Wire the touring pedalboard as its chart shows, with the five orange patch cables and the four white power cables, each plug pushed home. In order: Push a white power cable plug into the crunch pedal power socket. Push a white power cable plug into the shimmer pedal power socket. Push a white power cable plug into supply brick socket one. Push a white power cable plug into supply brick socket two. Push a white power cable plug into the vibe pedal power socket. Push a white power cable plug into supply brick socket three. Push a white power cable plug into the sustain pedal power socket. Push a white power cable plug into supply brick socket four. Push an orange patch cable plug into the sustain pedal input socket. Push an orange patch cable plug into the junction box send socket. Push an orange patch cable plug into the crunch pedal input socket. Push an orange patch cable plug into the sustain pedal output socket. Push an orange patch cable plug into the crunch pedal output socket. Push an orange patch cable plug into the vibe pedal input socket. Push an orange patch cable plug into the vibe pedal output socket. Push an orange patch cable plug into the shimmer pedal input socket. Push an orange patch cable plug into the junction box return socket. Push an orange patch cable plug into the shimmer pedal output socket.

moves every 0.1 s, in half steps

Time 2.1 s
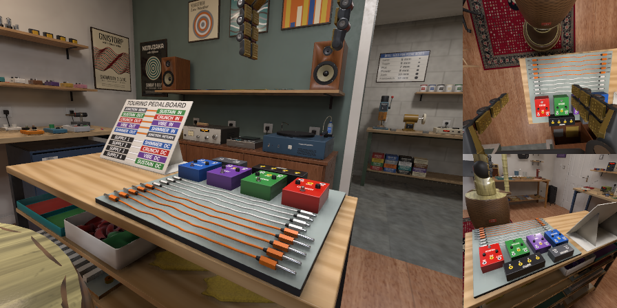C512 R523480346501600500419501558132e458375273

R500502498500500500460
R495506503500500500460
R487512514500502500460
R476522527500508500500
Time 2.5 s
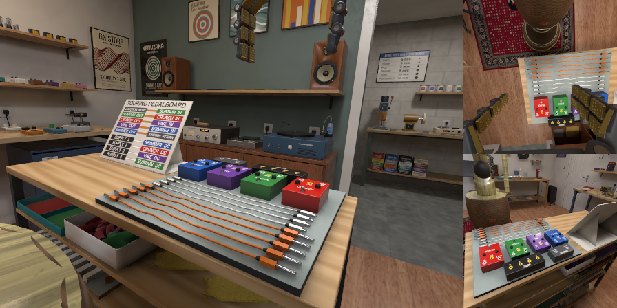C512 R522481348501600499419501559131e459375274

R467532540502514500500
R457540550502524500460
R449546559503536497460
R443552568503544497460
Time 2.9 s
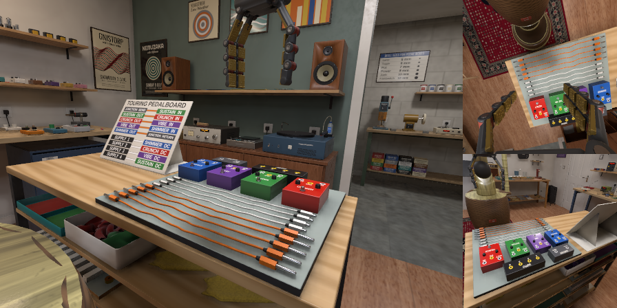C512 R513489359502600500431502572105e460377280

R439556576504548499460
R438558580506552500460
R438558580506552500460
R437556576506552500460
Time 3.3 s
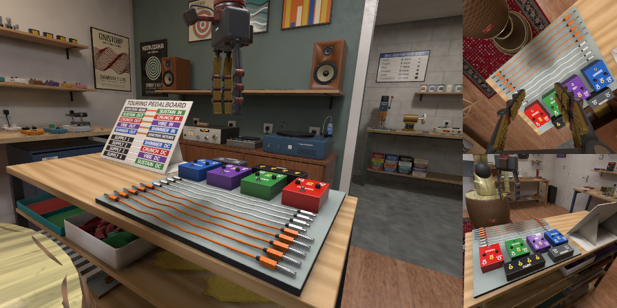C512 R498503378504600500467501594064e461381293

R436556574506552500460
R435556577508554500460
R436558579508554500466
R437558578509552502500
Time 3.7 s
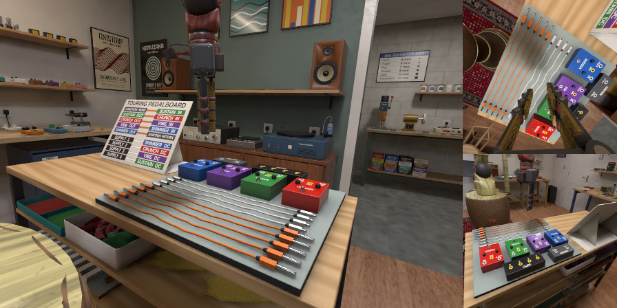C512 R483515395505600502506497600028e459387308

R441560575509552502500
R443560575509552502500
R444562572509550504500
R452564562509544504500
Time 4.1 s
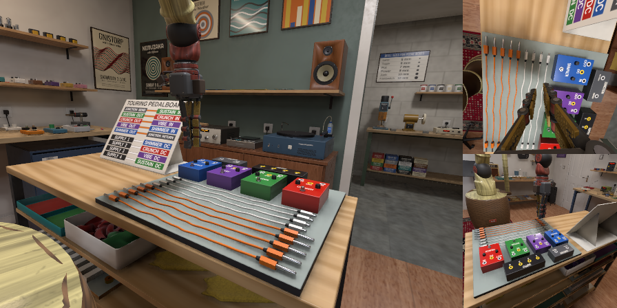C512 R471528412505600505542493591016e456396323

R464564546507534502500
R477560531505524503500
R487552516504514501500
R495540505
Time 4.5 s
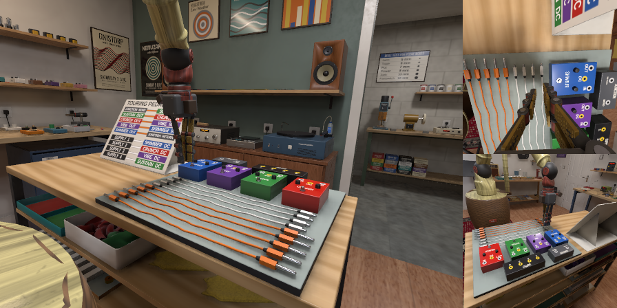C512 R466540418505600506555492583016e454405332

R498524500
R500512498
R500508498
hold
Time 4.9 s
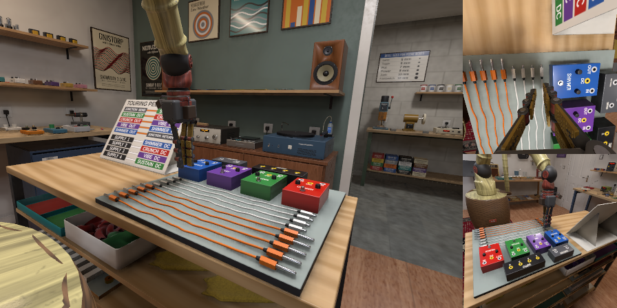C512 R466543419505600507555491583016e454406334

hold
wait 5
R501500496
R500500494
hold
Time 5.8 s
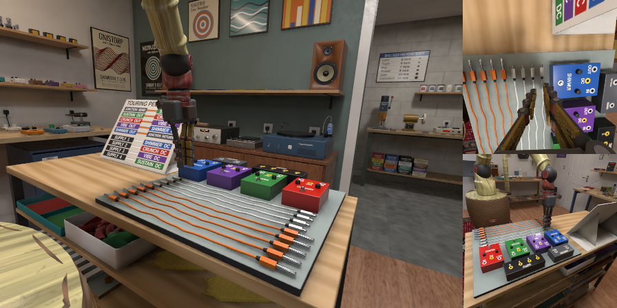C512 R466543418505600507555491583016e454406334

hold
R500504498
R496514507
R490528517500502502500
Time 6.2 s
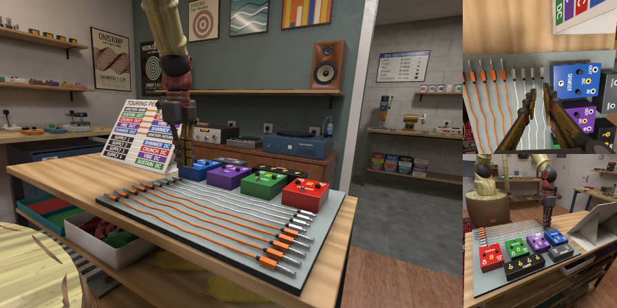C512 R466543419505600507555491583016e454407335

R484538525
R484542525500502500500
R488540518
R493534506
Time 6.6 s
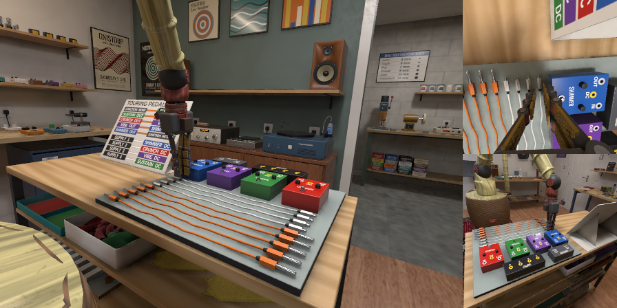C512 R462552424505600506556492582016e453414341

R498524500
R502516500
R502512500
R502512500
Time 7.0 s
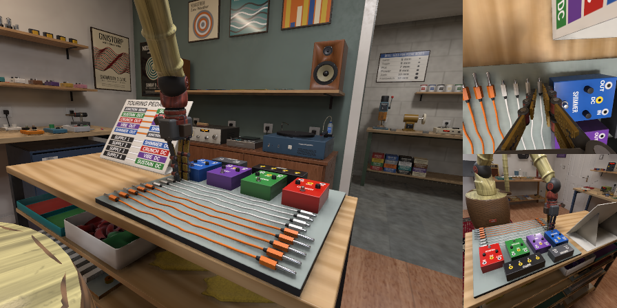C512 R462556425505600506556492582015e453416343

R502512500
R502512500500502500492
R502512500500502500492
R502512500502500500492
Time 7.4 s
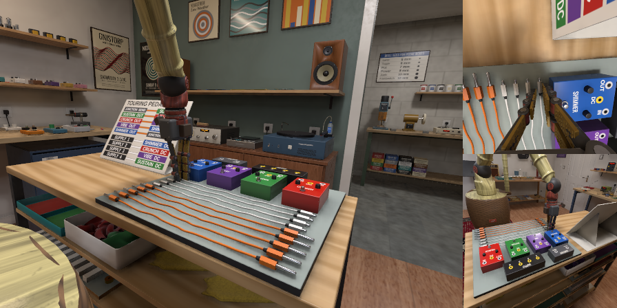C512 R462556425505600506557492582015e453417343

hold
hold
hold
R504512501502500500488
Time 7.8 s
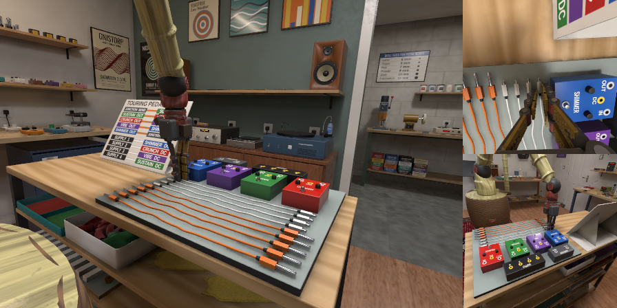C512 R462556424505600506556493582011e453417344

hold
hold
hold
hold
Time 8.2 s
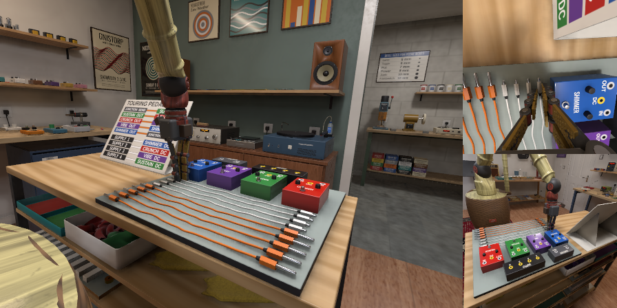C512 R462556424504600505557493582010e453417344

hold
hold
hold
R504492501
R504470499
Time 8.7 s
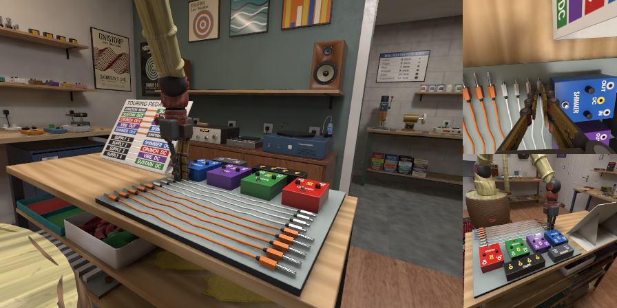C512 R462556424504600505556493582010e453417343

R501440496
R504418491503498497500
R533418475508488492500
R565432456513478486500
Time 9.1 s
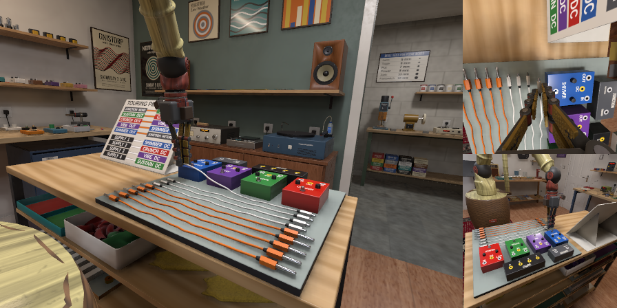C512 R465541423507599510553488584009e453407335

R595458443515470480500
R607480435517466471500
R613490434516464465500
R611488434513464462500
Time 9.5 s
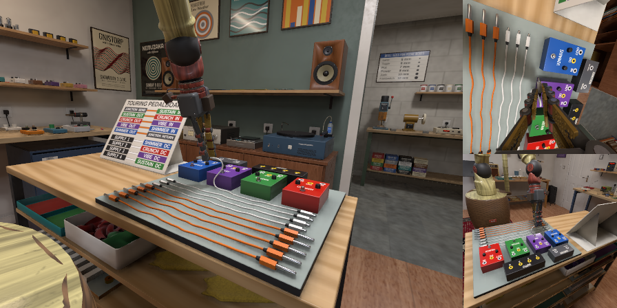C512 R487535410521594525527469591009e458397319

R605486436508466461500
R598486440506470459500
R592488441504472460500
R590490440502474458500
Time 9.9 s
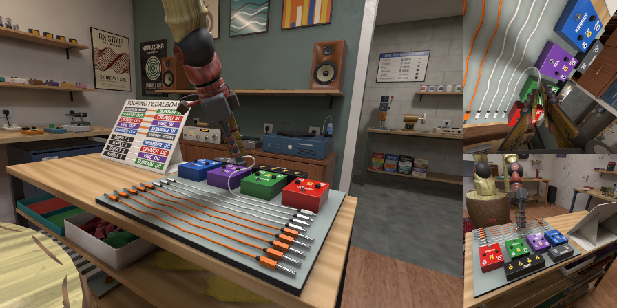C512 R508532397538584537495461592009e460398304

R591488437501476456500
R595484436498476453500
R601486441494478452500
R607492460491480449500
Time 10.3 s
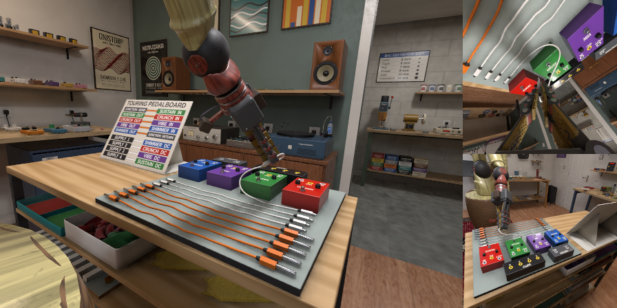C512 R529529384556570545467469589009e458409286

R604502488488482447500e517556504
R582510531488486452500e532542554
R562514565489488457500
R554516567492492469500e536542575
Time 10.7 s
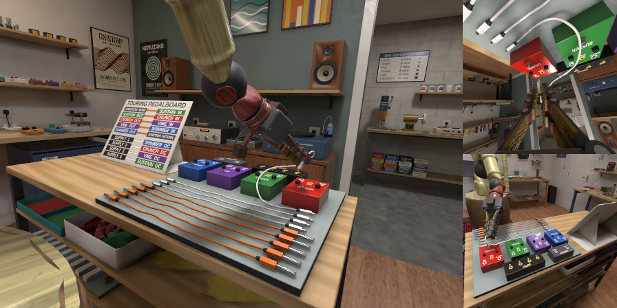C512 R546531387570555546451489587009e464420293

R553516553495496479500e538534567
R544520534499498488500e534528551
R532528519
R517520510
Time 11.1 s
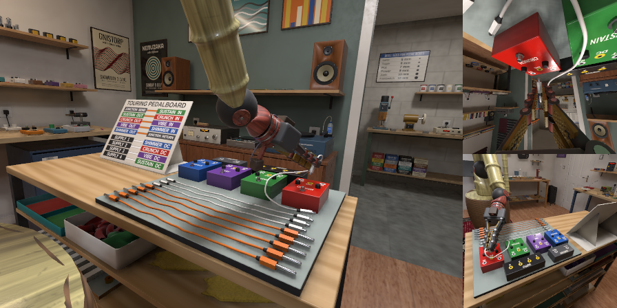C512 R557536397575547546448500585009e470426304

R507512504
R502506500
R501506498
hold
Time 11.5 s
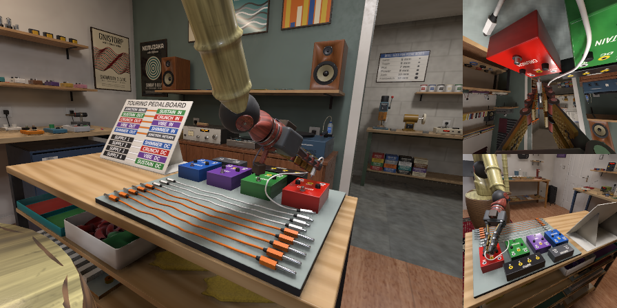C512 R557538398575547546448499585009e471428305

hold
hold
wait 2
R500504500
R502508501
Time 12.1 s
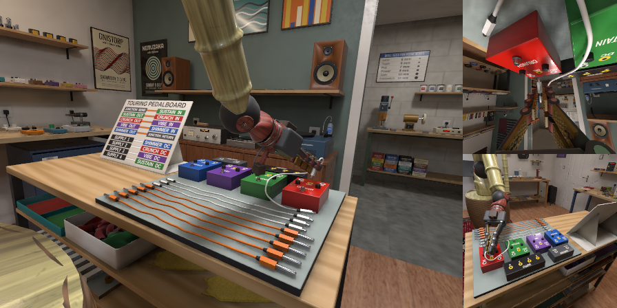C512 R558538398575547546448499585009e471429305

R502508500
R501506498
R500504498
hold
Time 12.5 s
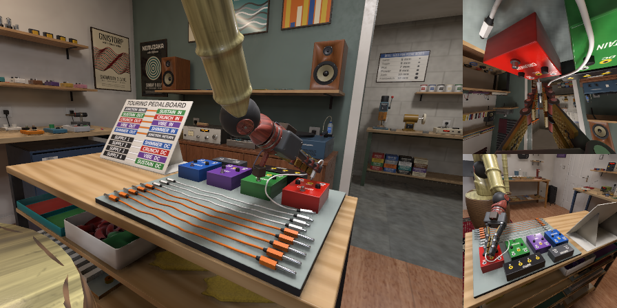C512 R558540399575547546448499585009e472430306

R501502498
hold
hold
hold
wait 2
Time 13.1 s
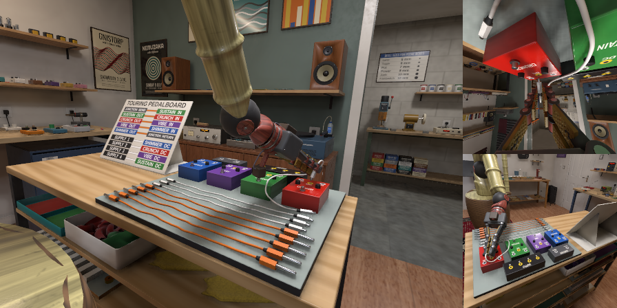C512 R558540399575547546448499585009e472430306

R499504496
R501506496
hold
R501504498
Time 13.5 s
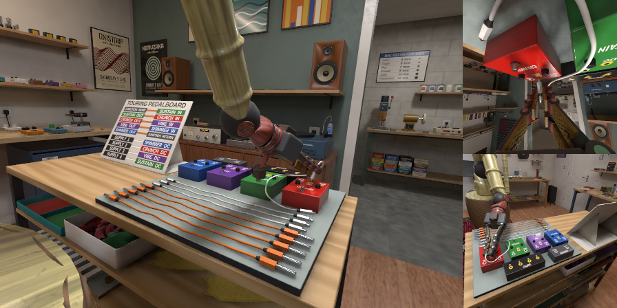C512 R558540399575547546448499585009e472430306

R500506498
R500510498
R501510498
R501510498
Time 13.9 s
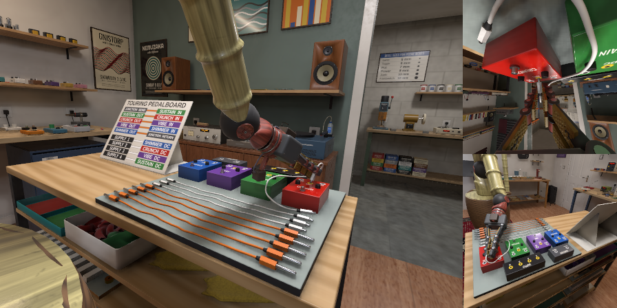C512 R558542399575547546448499585009e472431307

R497508495
R494508491
R489508488
R484508486
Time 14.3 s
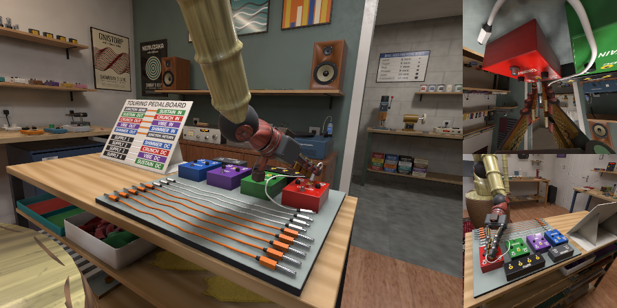C512 R557542399576545547448499585010e472432306

R481508484
R484510486
R489510488
hold
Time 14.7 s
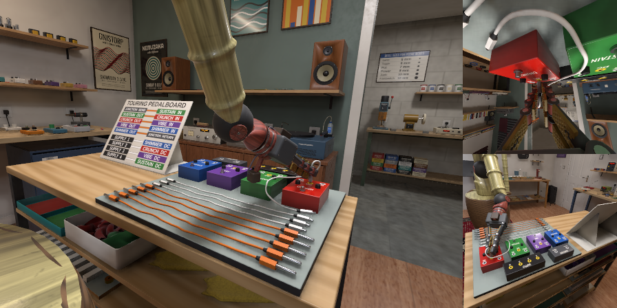C512 R555542397576546547448499585009e470431305

R499510496
R501510498
R501516498
R500520498
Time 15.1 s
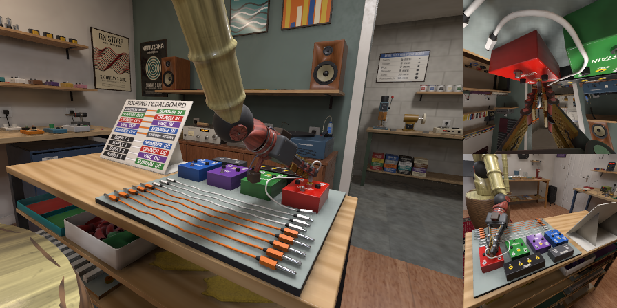C512 R555542397576546546448499585009e471431306

R499524496
R497526497
R497522495
R497520495
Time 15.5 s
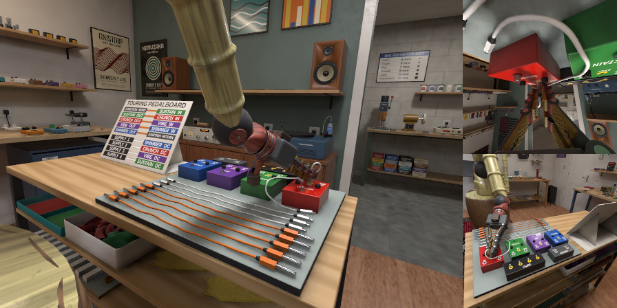C512 R555543397576545547448499586009e471433306

R497514495
R497506495
R497502495
R497500495
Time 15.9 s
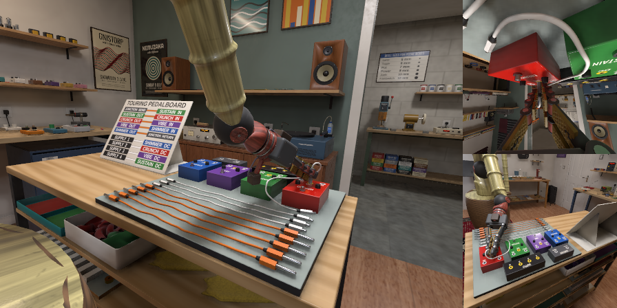C512 R555543397576546546448499585009e471432306

R497498495
hold
hold
R497498497500500500514
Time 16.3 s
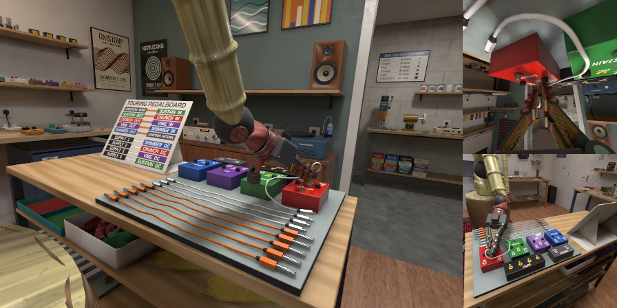C512 R555543397575546546448499585009e470431305

R497498497500500500508
hold
hold
hold
hold
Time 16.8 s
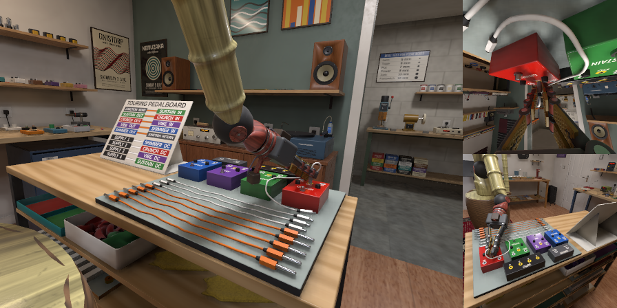C512 R554543397575546546448499585015e470431305

hold
hold
R494498493
R482488486
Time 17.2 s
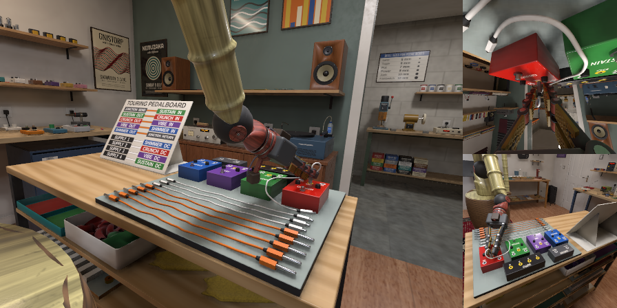C512 R554543397575547546448499585017e470431305

R470478479
R462470473
R461472471492496500500
R469480475479492499500
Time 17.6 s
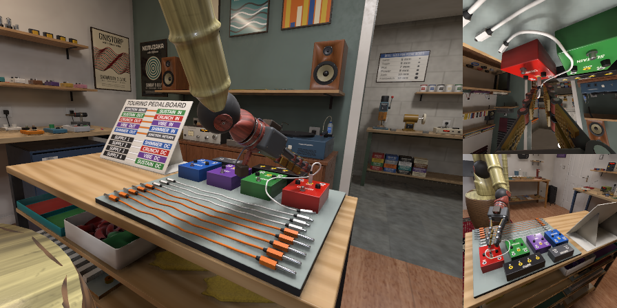C512 R546537392575547546447501585017e465424299

R480490480467486498500
R487498483458480498500
R491502482454476499500
R491504480453474502500
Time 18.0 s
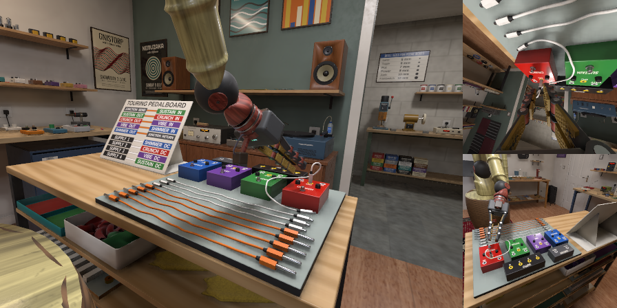C512 R543535388569559542436524573017e465415299

R491506480453472502500
R491508482453470504500
R491510482456470505500
R493510481458468505500
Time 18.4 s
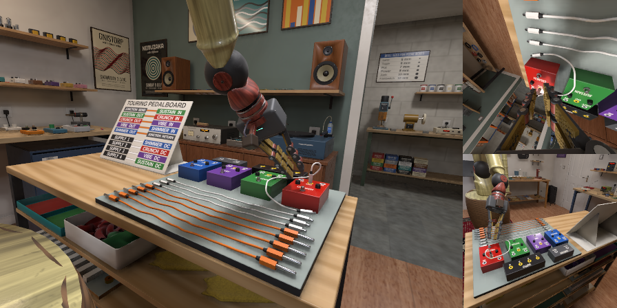C512 R541535385561571535424541550017e469404304

R493512481458466507500
R493514481461464508500
R496516483463462508500
R496514483467464508500
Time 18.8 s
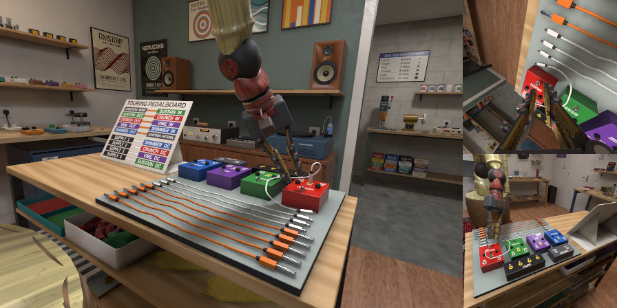C512 R539537382548584525413547511017e475396311

R496514483471466509500
R496514485474466511500
R498514484474466511500
R498512484476466510500
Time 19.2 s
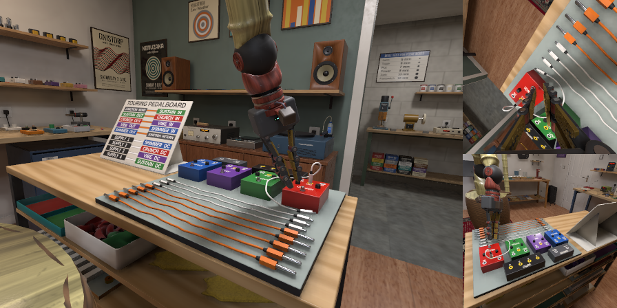C512 R539539379537591518411540479017e480393315

R496514485478466512500
R496512485478464512500
R496514485479458516500
R496514485480454518500
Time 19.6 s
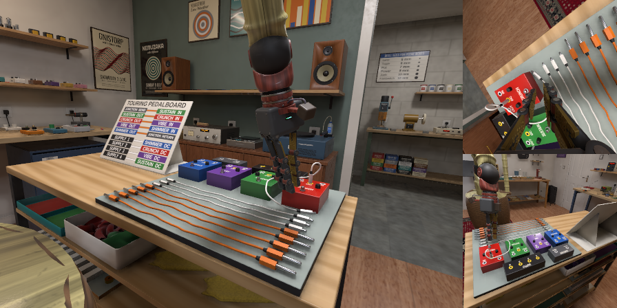C512 R538542377524597511417526450017e484394316

R498514484482454519500
R496514483485452520500
R496516483485452520500
R495518481488456519500
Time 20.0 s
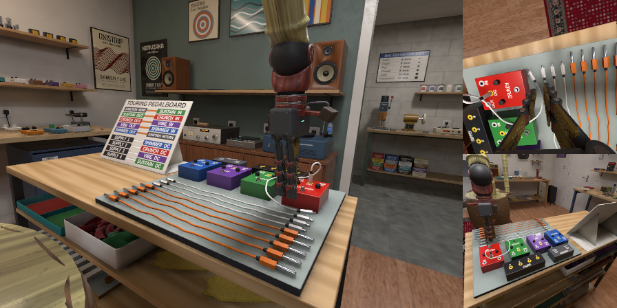C512 R537545374507600504437507422017e490397317

R496518483493472514500
R496516483498488507500
R497510488
R498504492500498500500
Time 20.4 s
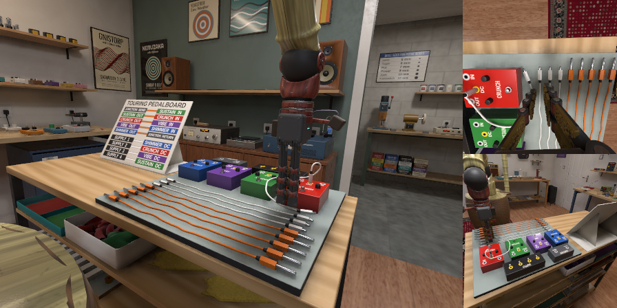C512 R536548372500600501448501415017e493399318

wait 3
R500502498
hold
hold
R500502498
hold
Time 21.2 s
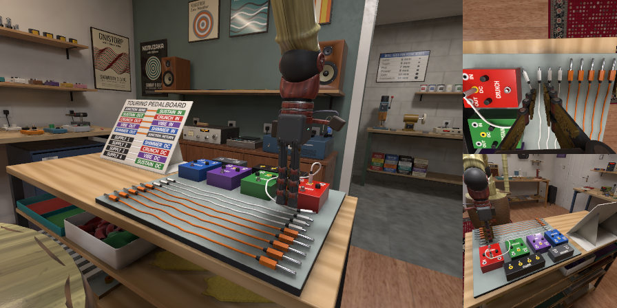C512 R536548371500600501448501414017e493399318

hold
R501502498
R512510491500504500500
R525518483500506500500
R526530481500506500500
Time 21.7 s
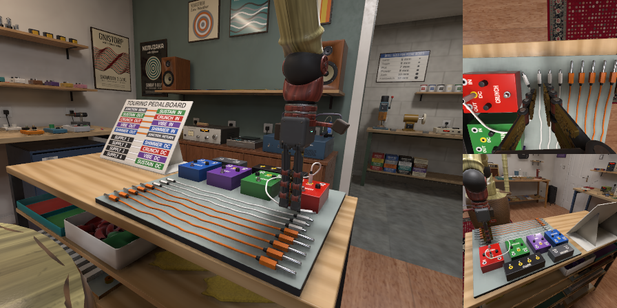C512 R539550370500600501446501416017e495401318

R519538487500506500500
R508536492
R501524496
R499514496
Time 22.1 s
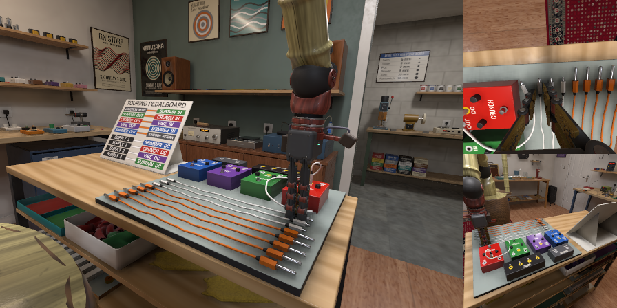C512 R542556368500600501444500417017e499404320

R500514498500500500492
R500514498500500500492
R500514498500500500492
hold
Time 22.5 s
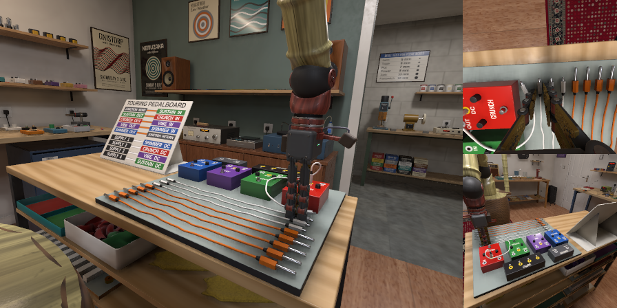C512 R542556369500600500444500417017e499405320

hold
hold
hold
R499512496500500500495
